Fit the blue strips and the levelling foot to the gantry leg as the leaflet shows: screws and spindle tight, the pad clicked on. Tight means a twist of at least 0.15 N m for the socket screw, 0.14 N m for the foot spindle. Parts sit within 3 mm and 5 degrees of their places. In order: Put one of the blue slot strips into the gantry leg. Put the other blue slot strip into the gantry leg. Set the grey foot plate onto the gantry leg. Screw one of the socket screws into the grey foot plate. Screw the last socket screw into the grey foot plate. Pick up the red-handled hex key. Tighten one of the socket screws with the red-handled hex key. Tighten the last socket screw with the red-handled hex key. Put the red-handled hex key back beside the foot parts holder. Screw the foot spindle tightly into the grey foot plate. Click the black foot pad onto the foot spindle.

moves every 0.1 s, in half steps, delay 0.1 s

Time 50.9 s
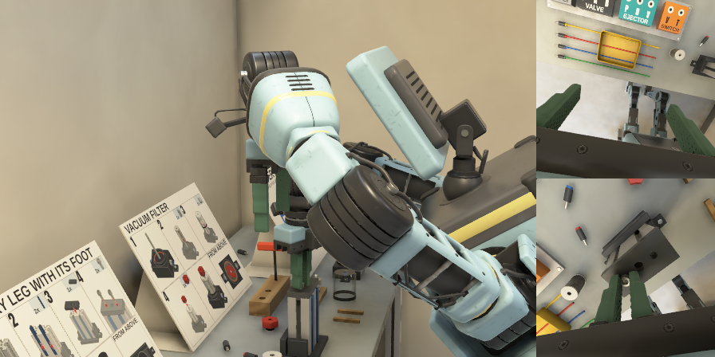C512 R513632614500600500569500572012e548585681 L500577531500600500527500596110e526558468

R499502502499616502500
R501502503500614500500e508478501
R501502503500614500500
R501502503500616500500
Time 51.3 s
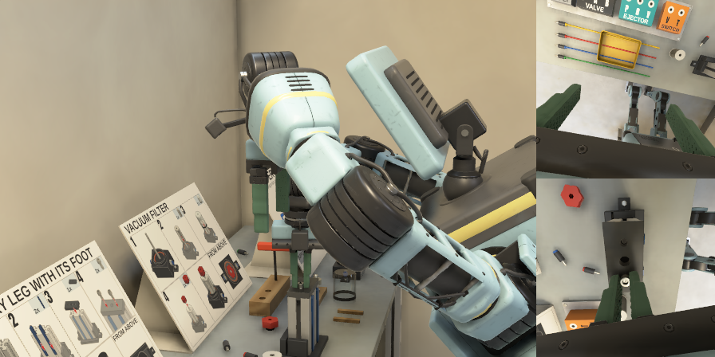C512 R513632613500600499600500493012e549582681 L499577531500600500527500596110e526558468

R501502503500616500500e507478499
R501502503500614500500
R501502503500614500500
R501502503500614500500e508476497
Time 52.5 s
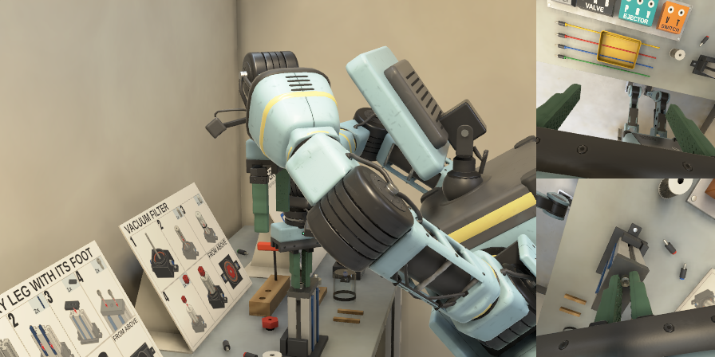C512 R513633613500600500405500469012e554566678 L500577531500600500527500596110e526558468

R501502503500562500514e508480492
R501502503500532500509
R500500500
hold
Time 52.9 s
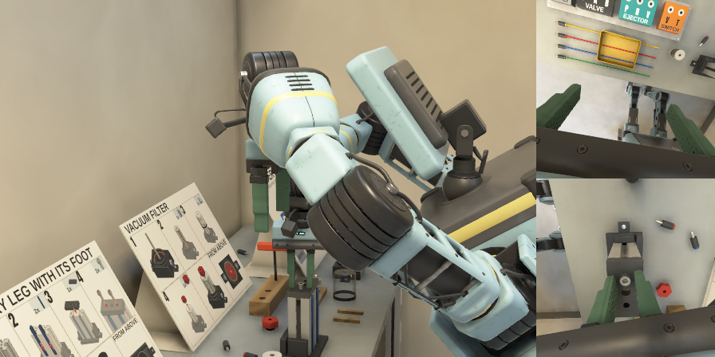C512 R513633614500600500400500507021e555562676 L500577531500600500527500596110e526558468

R500500500500496500500
R500500500500478500500
R500500500500454500500
R501500498500422500500
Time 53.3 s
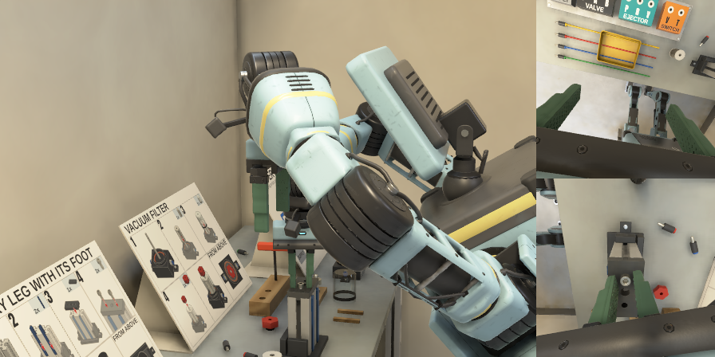C512 R513633614500600500400500495021e555563676 L500577531500600500527500596110e526558468

R501500498500396500500
R500500500503388499500
R499500502502386501500e493520506
R498500499500386500500
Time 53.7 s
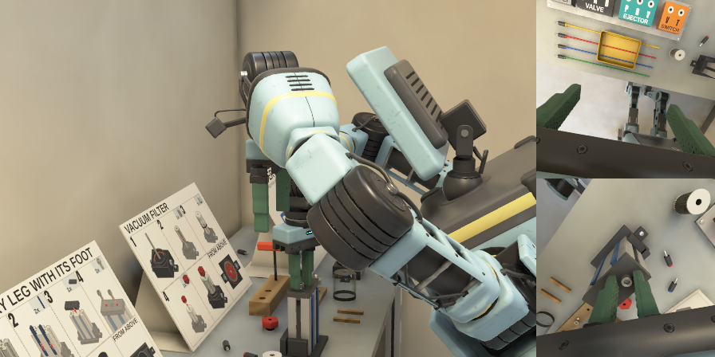C512 R513633614500600500425500434021e553569678 L499577531500600500527500596110e526558468

R501500498500384500500
R500500500502384501500
R500500500502386501500
R500500500501386498500e493518501
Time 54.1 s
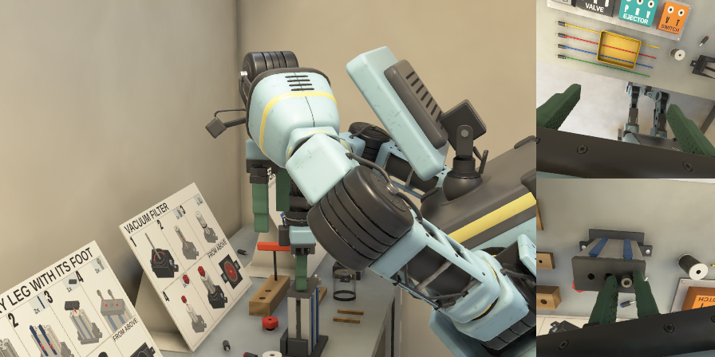C512 R513633614500600500514500401021e551574680 L499577531500600500527500596110e526558468

R500502500501386498500
R501500498500386500500
R500500500502384501500
R500500500502384501500e495518502
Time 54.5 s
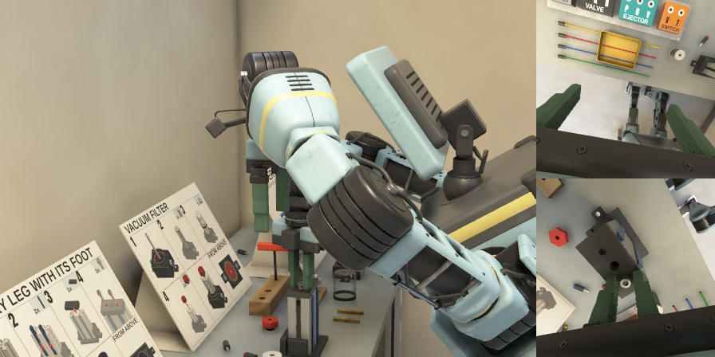C512 R513633614500600500579500438021e550579681 L499577531500600500527500596110e526558468

R500500500500386500500
R500500500500386500500e497518503
R500502500502386501500
R501500498502386501500
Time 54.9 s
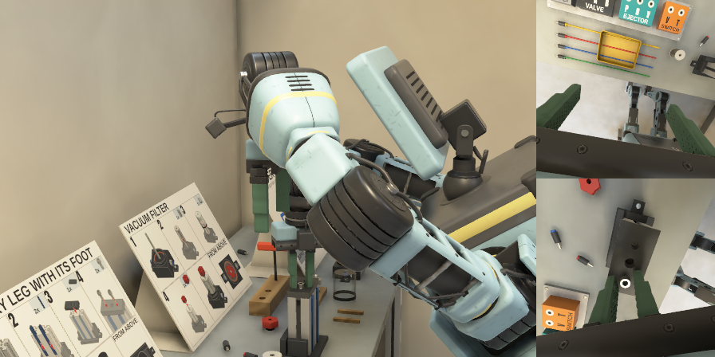C512 R513633614500600500595501533021e549583681 L499577531500600500527500596110e526558468

R500500500503386499500e495514498
R500500500501386498500
R500500500501386498500e497512501
R500500500502384501500
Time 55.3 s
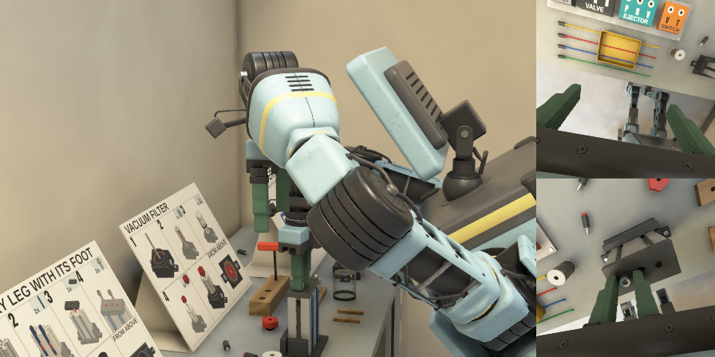C512 R513633614500600500535500594021e548587681 L499577531500600500527500596110e526559468

R500500500502384501500
R500500500500386500500
R500500500500390500500e498510499
R500500500502412501500
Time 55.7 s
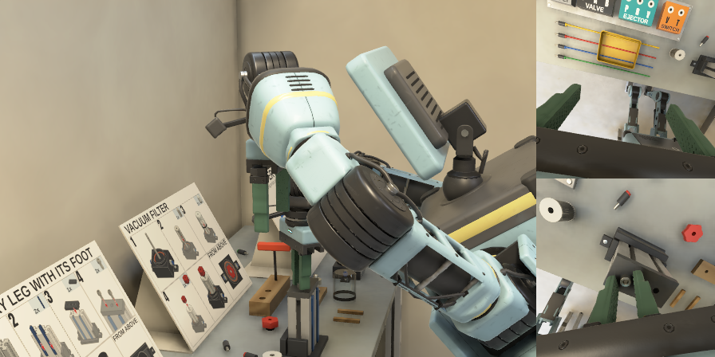C512 R513633614500600499451501587021e547591681 L499577531500600500527500596110e526558468

R500500500502440501479
R500502500500468500500
hold
hold
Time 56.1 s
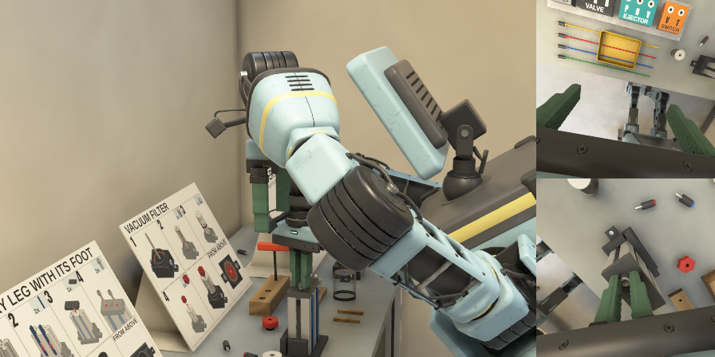C512 R513633614500600499421500561012e547592681 L499577531500600500527500596110e526558468

hold
hold
R501500498501522498500
R500500500500548500500
R500500500500578500500
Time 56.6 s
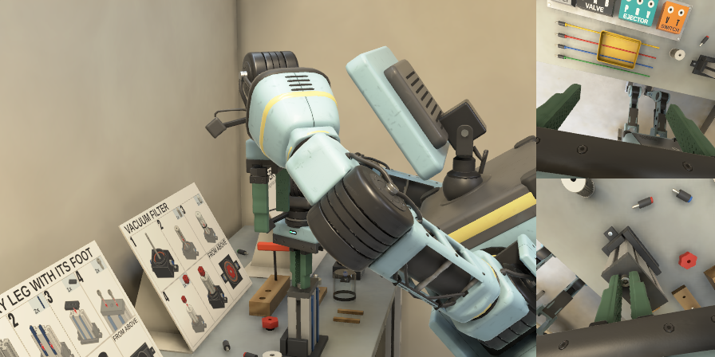C512 R513633614500600500429500570012e547592681 L499577531500600500527500596110e526558468

R500500500498604499500e505482502
R500500500498614499500
R500502500498614499500
R500502500500614500500
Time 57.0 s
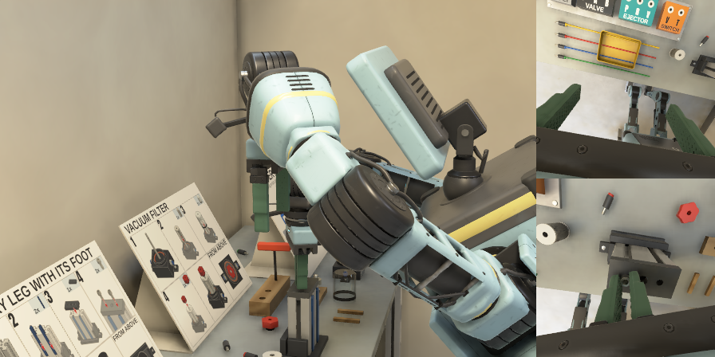C512 R513633614500600500499500600012e547589681 L500577531500600500527500596110e526558468

R500502500500614500500e504480500
R499502502497614501500
R499502502497616501500
R499502502500616500500e504484500
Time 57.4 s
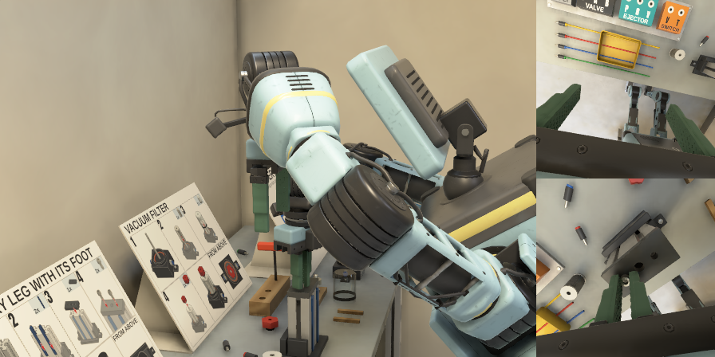C512 R513633613500600500576500565012e548586681 L500577531500600500527500596110e526558468

R499502502500616500500
R501502503500614500500
R501502503498614499500e507478499
R501502503498616499500
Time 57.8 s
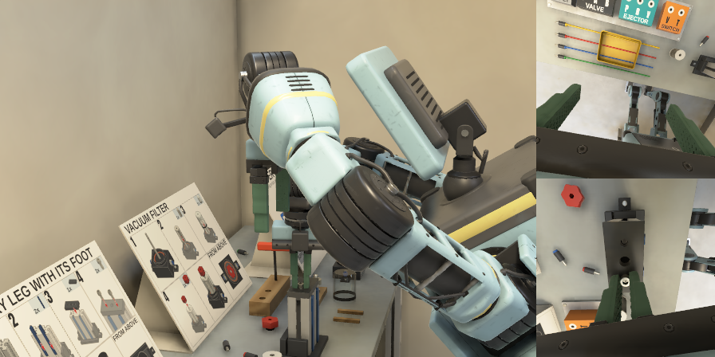C512 R513633613500600500598500482012e549583681 L499577531500600500527500596110e526558468

R501502503500616500500
R501502503500614500500
R501502503500614500500e508474497
R501502503500616500500
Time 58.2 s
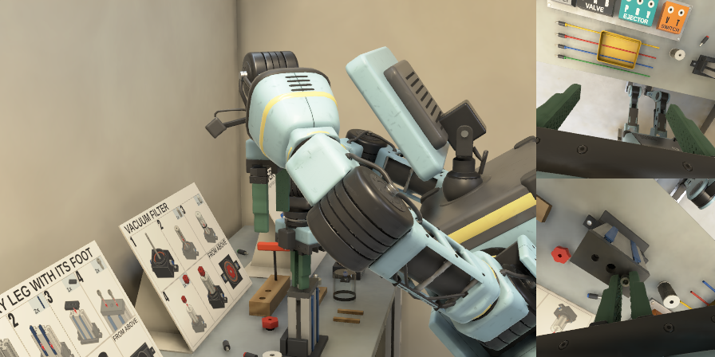C512 R513633613500600499549500413012e550578681 L499577531500600500527500596110e526558468

R501502503500616500500
R501502503498614499500e507478494
R501502503498614499500
R501502503500614500500
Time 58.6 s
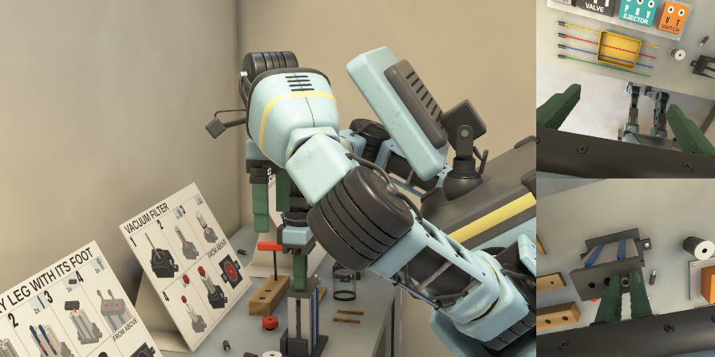C512 R513633614500600499474499403012e552572680 L499577531500600500527500596110e526558468

R501502503500614500500e509472491
R501502503500614500500
R501502503500612500500
R501502503500588500500
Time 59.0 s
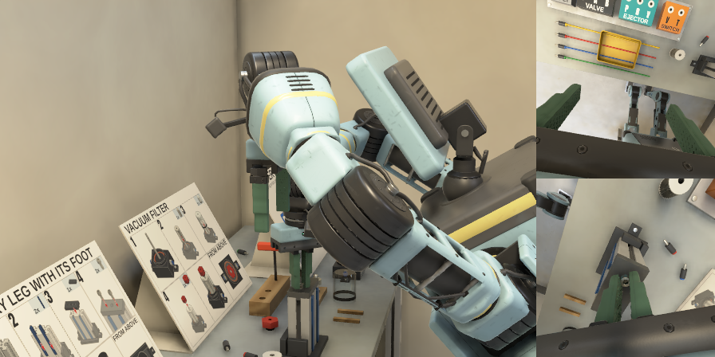C512 R513633614500600500409500459012e554567678 L500577531500600500527500596110e526558468

R501502503500560500514
R501502503500532500509
hold
hold
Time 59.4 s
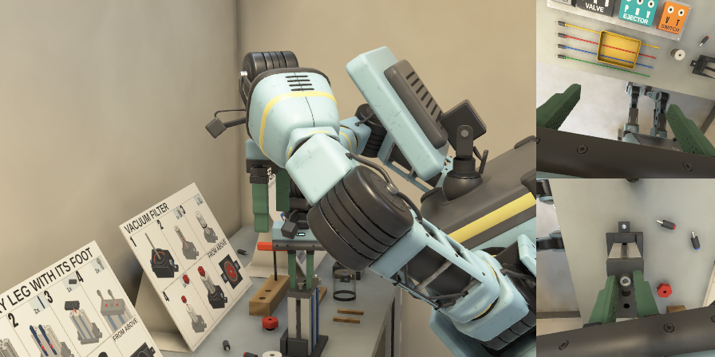C512 R513633614500600500400500507021e555564677 L499577531500600500527500596110e526558468

R499498497500496500500e502494496
R499498497500478500500
R500500500500454500500
R500502500500422500500
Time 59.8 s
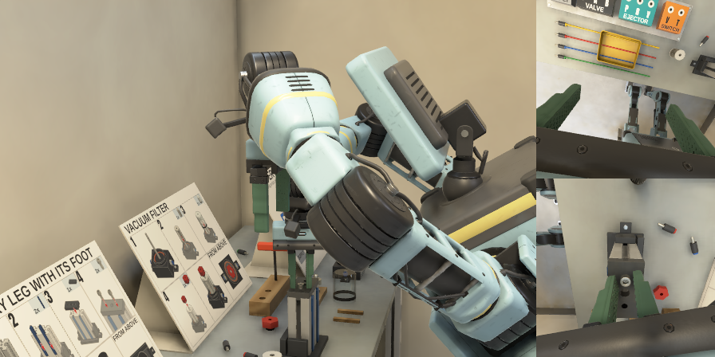C512 R513633614500600500400500495021e555564676 L500577531500600500527500596110e526558468

R500500500500396500500
R500500500500388500500e491526509
R500500500502386501500
R500500500502384501500
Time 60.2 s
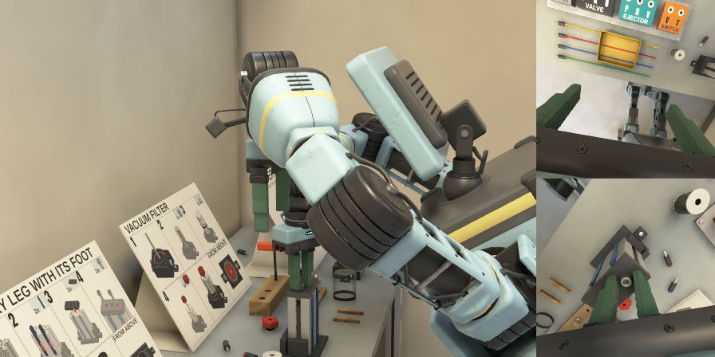C512 R513633614500600499432499427021e553569679 L499577531500600500527500596110e526558468

R500500500501386498500e493522506
R500500500501386498500
R501500498502384501500
R500502500502384501500
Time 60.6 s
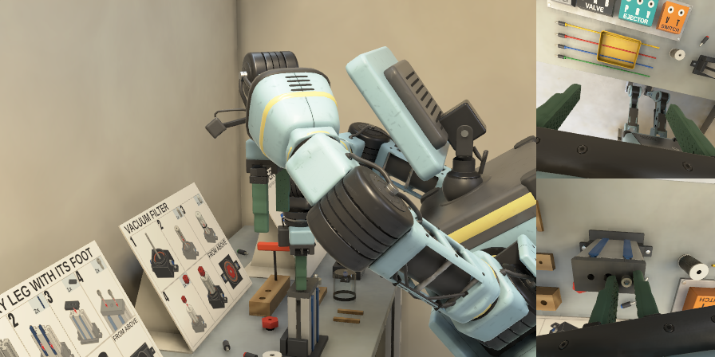C512 R513633614500600500513500401021e551574680 L499577531500600500527500596110e526558468

R500502500500386500500e496518505
R500500500500386500500
R500498500502386501500
R500500500502384501500
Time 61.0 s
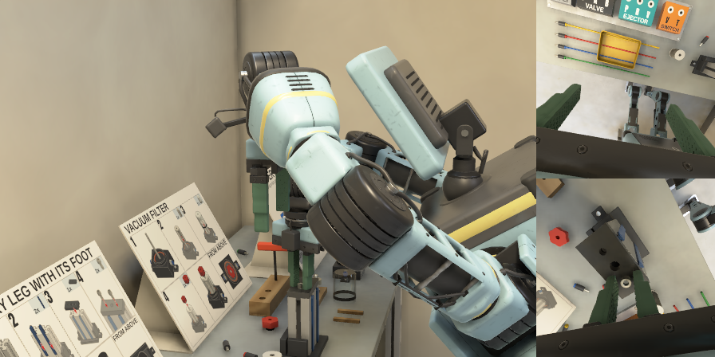C512 R513633614500600500585500448021e550579681 L500577531500600500527500596110e526558468

R500500500501386498500e494518499
R500502500501386498500
R500500500500386500500
R501500498500386500500e497512501
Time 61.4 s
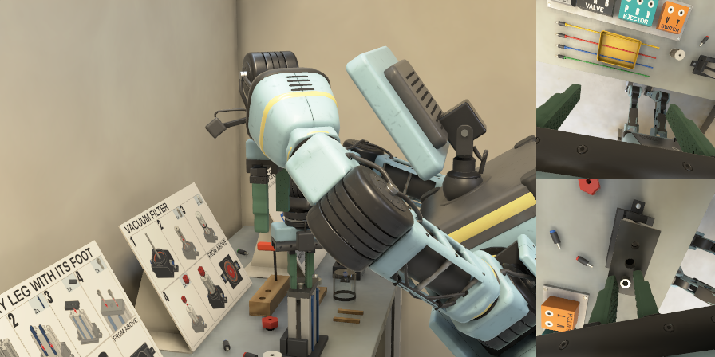C512 R513633614500600500595500532021e549584681 L499577531500600500527500596110e526558468

R500500500502386501500
R500500500502384501500
R500500500502384501500
R500500500502386501500e496512498
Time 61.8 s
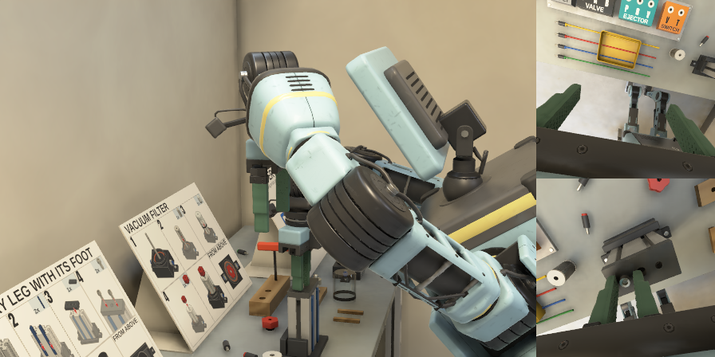C512 R513633614500600500535500594021e548588681 L499577531500600500527500596110e526558468

R500502500501386498500
R500500500501384498500
R500500500502388501500e496510498
R501500498502412501500
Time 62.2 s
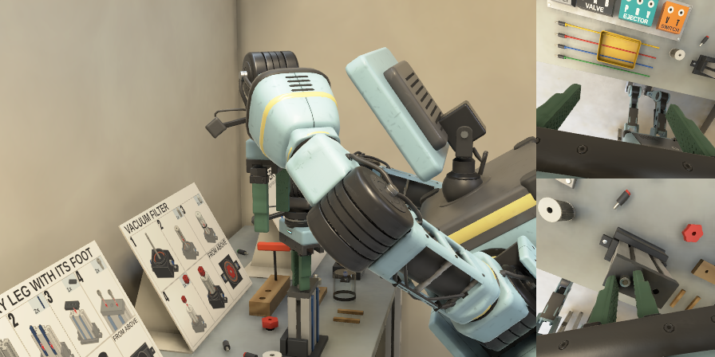C512 R513633614500600500460500592021e547591681 L499577531500600500527500596110e526559468

R501500498500440500479
R500500500500470500500
hold
R500500500500498500500
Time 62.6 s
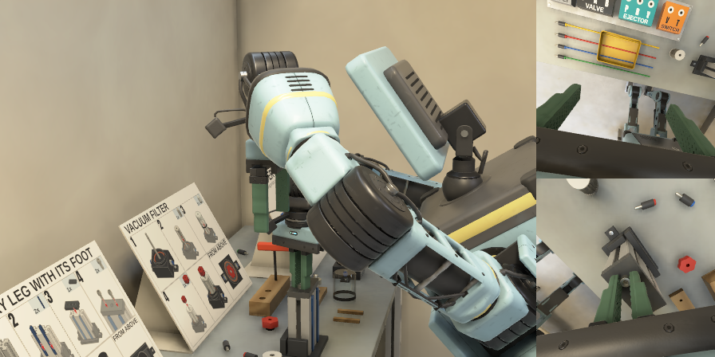C512 R513633614500600500421500562012e547592681 L499577531500600500527500596110e526558468

hold
hold
hold
R500500500500522500500
R500500500500550500500
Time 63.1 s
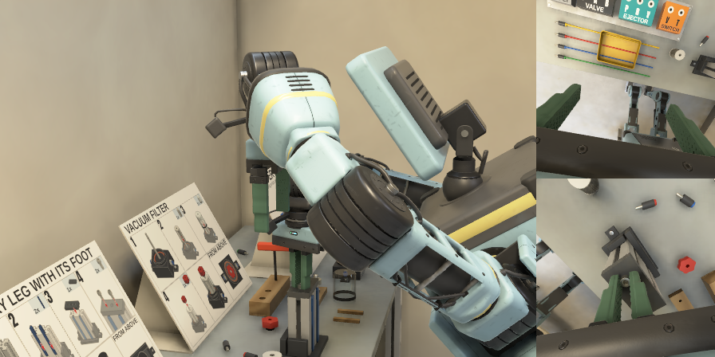C512 R513633614500600500421500561012e547593681 L499577531500600500527500596110e526558468

R500500500500578500500
R500500500500602500500e503484499
R500500500498612499500
R500500500498614499500e505482502
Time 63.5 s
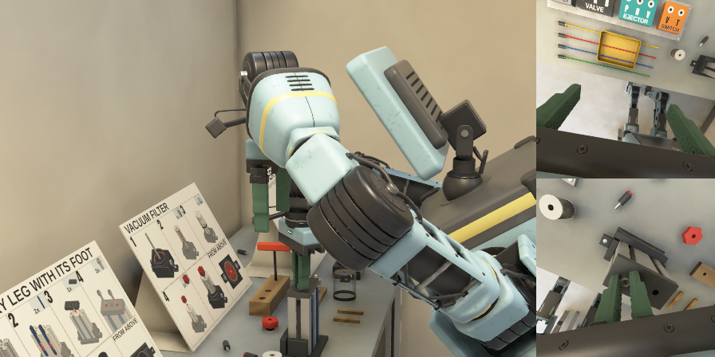C512 R513633614500600500467500594012e547591681 L500577531500600500527500596110e526558468

R500500500498616499500
R500500500499616502500
R500500500499614502500e505484502
R499500502497616501500
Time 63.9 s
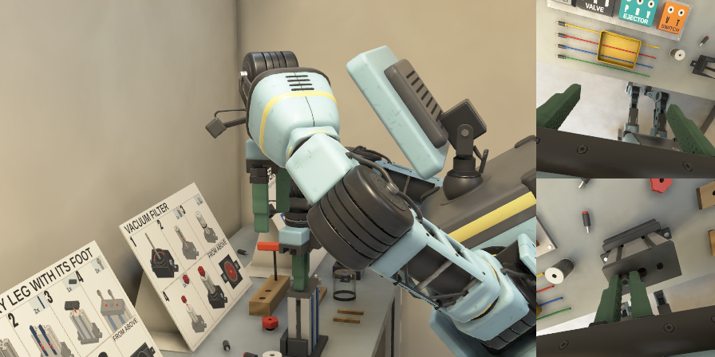C512 R513633614500600500551500586012e548587681 L499577531500600500527500596110e526558468

R499500502498614499500e507482503
R499500502498616499500
R501500503500616500500
R501500503500614500500e505480498
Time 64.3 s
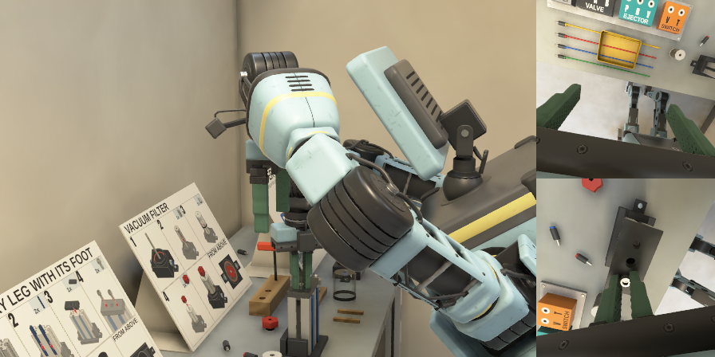C512 R513633613500600500599500515012e549583681 L500577531500600500527500596110e526558468

R501500503500614500500
R501500503500616500500
R501500503500616500500e507478499
R501500503500614500500
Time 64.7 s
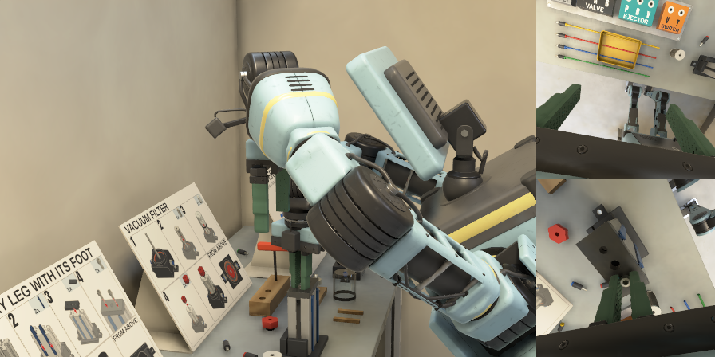C512 R513633613500600500574500433012e550580681 L499577531500600500527500596110e526558468

R501500503500614500500e507474494
R501500503500616500500
R501500503500616500500
R501500503500614500500e510476498
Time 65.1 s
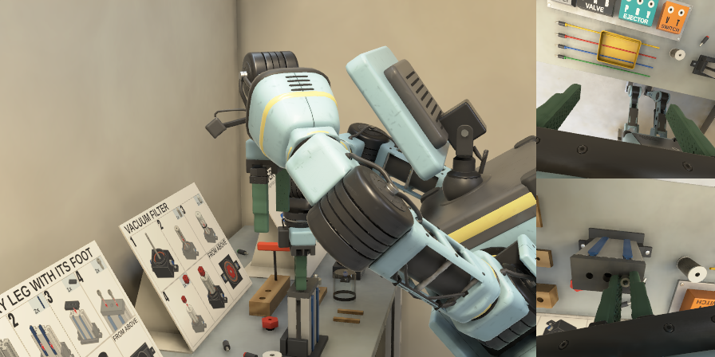C512 R513633613500600500495500400012e551574680 L499577531500600500527500596110e526558468

R501502503498614499500
R501502503500614500500
R501502503500616500500e510470491
R501502503500610500500
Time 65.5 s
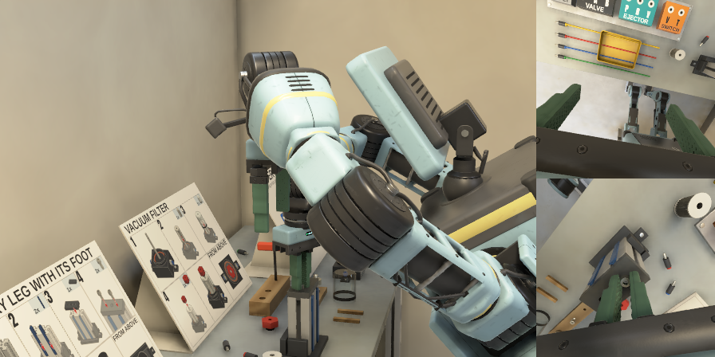C512 R513633613500600500420500440012e553570679 L500577531500600500527500596110e526558468

R501500503500588500500
R501500503500562500515
R501500503500532500509
hold
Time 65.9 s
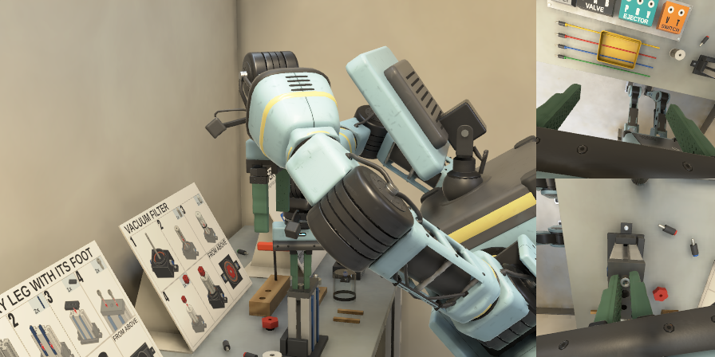C512 R513633613500600499400500503012e554565677 L499577531500600500527500596110e526558468

R500500500
hold
hold
R501482503
R501464512500498500500
